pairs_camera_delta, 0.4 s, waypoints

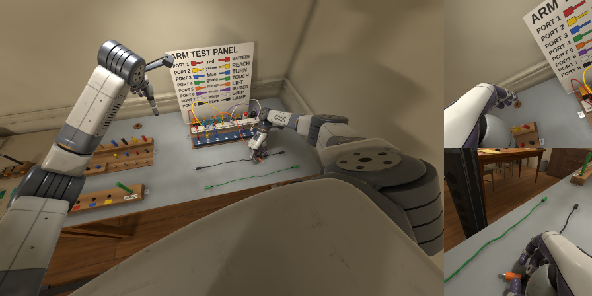R 202 53 824, 28 83 49, -84 45 -29, 11, tips 17 28 106, 18 66 107, 6 43 74, -10 41 66, -21 39 60. L -255 -167 565, 0 54 84, 46 75 -48, 96, tips 15 12 123, 21 -106 124, 4 -106 125, -13 -107 122, -28 -104 102. Base. Camera 742, 0 -54 -84

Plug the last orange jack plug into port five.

R: position x=-2 y=+15 z=+11 grip=+1 thumb thumb_x=+0 thumb_y=+0 thumb_z=+0 index index_x=+0 index_y=+0 index_z=+0 middle middle_x=+0 middle_y=+1 middle_z=+0 ring ring_x=+0 ring_y=+0 ring_z=+0 little little_x=+0 little_y=+0 little_z=+0 | L: position x=-1 y=+0 z=+1 | base forward=+0 left=+0 turn_left=+0.0
